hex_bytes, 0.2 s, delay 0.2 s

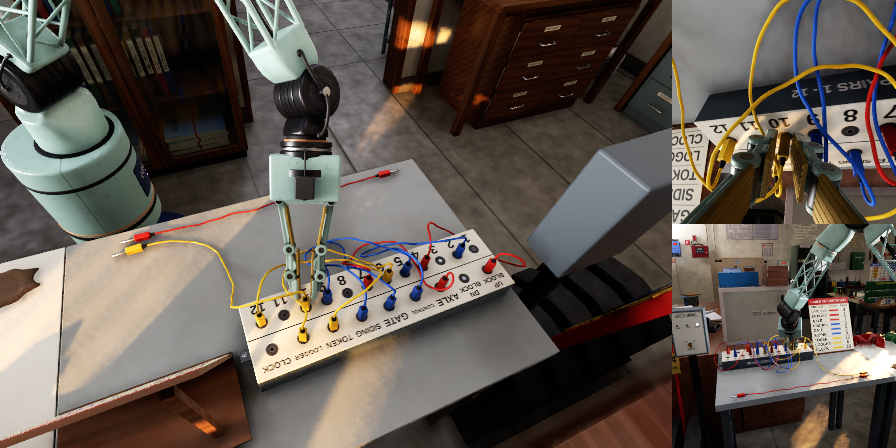R -30 603 325, 1 76 -64, 100 0 2, 19. Base. Camera 700, 4 79 62, 100 -5 0

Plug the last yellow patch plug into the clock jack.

8D176B6488617D985BE45800800800
